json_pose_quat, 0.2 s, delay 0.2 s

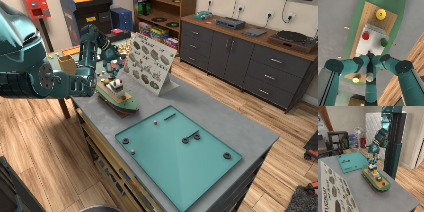R 489 351 1045, 0 -1 -100, -98 19 -1, 6, tips 0 -12 152, 9 5 152, -9 5 152. Base. Camera 42 -527 1586, 52 58 -63, 75 -67 0
{"arm": {"position": [0.489, 0.351, 1.045], "rotation": [0.000, -0.636, 0.772, -0.003], "gripper": 0.006, "thumb": [0.000, -0.012, 0.152], "index": [0.009, 0.005, 0.152], "middle": [-0.009, 0.005, 0.152]}, "base": [0.000, 0.000, 0.000]}

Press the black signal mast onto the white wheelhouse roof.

{"arm": {"position": [0.490, 0.350, 1.040], "rotation": [0.003, -0.636, 0.772, -0.001], "gripper": 0.000, "thumb": [0.000, 0.000, 0.146], "index": [-0.005, -0.004, 0.143], "middle": [0.005, -0.005, 0.142]}}
